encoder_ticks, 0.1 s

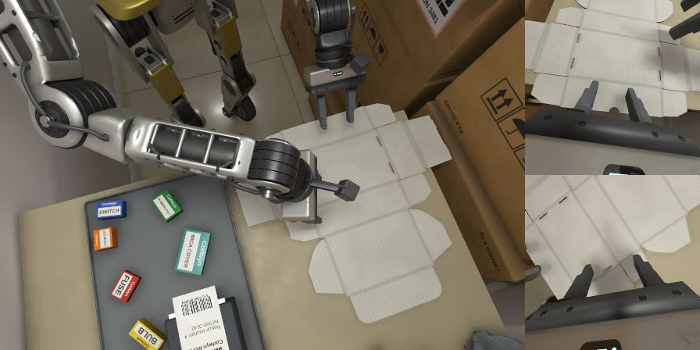R joints 53 20 -54 67 55 -69 -11, 594 -95 78, 30 30 -91, 71 -71 0, 72. L joints 14 14 -31 101 13 -64 6, 501 72 48, 60 -29 -74, -47 -88 -4, 50. Torso joints 466. Base. Camera 607 -250 642, -20 19 -96, 67 74 1
2655,2274,1437,2813,2671,1257,1925,72,2212,2210,1690,3202,2201,1315,2118,50,466,0,0,2048

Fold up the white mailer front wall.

2655,2274,1437,2814,2670,1257,1926,72,2234,2246,1663,3212,2234,1305,2040,50,467,0,0,2048
